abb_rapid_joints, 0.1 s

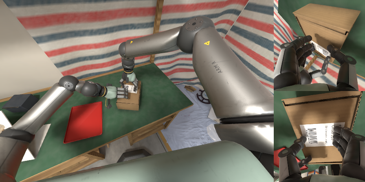R joints 109 6 -125 76 -59 26 -91, 606 -36 834, 1 4 -100, -29 -96 -4, 71, tips 0 -44 145, 23 45 146, 0 45 146, -23 45 146. L joints 46 38 -45 115 -68 -17 33, 521 14 850, 26 -66 -70, 38 74 -56, 40, tips 0 30 145, 23 -28 147, 0 -28 147, -23 -28 147. Torso joints 629. Base. Head -10 50. Camera 129 -13 1352, 63 -11 -77, -17 -99 0
T_ROB_R: MoveAbsJ [109.2,5.8,-124.7,76.3,-59.5,25.9,-90.9], vmax, fine, tool0;
T_ROB_R: g_MoveTo 71.3;
T_ROB_R: Set_thumb [0.0,-44.4,145.1];
T_ROB_R: Set_index [23.0,44.7,146.4];
T_ROB_R: Set_middle [0.0,44.6,146.3];
T_ROB_R: Set_ring [-23.0,44.6,146.3];
T_ROB_L: MoveAbsJ [45.8,38.5,-45.2,114.5,-68.4,-16.7,33.0], vmax, fine, tool0;
T_ROB_L: g_MoveTo 39.6;
T_ROB_L: Set_thumb [0.0,29.6,144.7];
T_ROB_L: Set_index [23.0,-27.7,146.6];
T_ROB_L: Set_middle [0.0,-27.7,146.8];
T_ROB_L: Set_ring [-23.0,-28.1,146.8];
Set_torso [629.3];
Set_base [0.0,0.0,0.0];
Set_head [-9.9,50.0];

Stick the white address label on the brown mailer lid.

T_ROB_R: MoveAbsJ [108.5,4.5,-124.6,74.4,-59.0,26.3,-91.1], vmax, fine, tool0;
T_ROB_R: g_MoveTo 68.9;
T_ROB_R: Set_thumb [0.0,-44.6,145.3];
T_ROB_R: Set_index [23.0,41.7,147.4];
T_ROB_R: Set_middle [0.0,41.6,147.3];
T_ROB_R: Set_ring [-23.0,40.8,147.3];
T_ROB_L: MoveAbsJ [45.4,38.4,-45.4,113.9,-68.3,-16.5,32.6], vmax, fine, tool0;
T_ROB_L: g_MoveTo 51.8;
T_ROB_L: Set_thumb [0.0,41.3,146.4];
T_ROB_L: Set_index [23.0,-28.4,146.6];
T_ROB_L: Set_middle [0.0,-28.4,146.7];
T_ROB_L: Set_ring [-23.0,-27.9,146.7];
Set_base [0.0,-0.1,0.0];
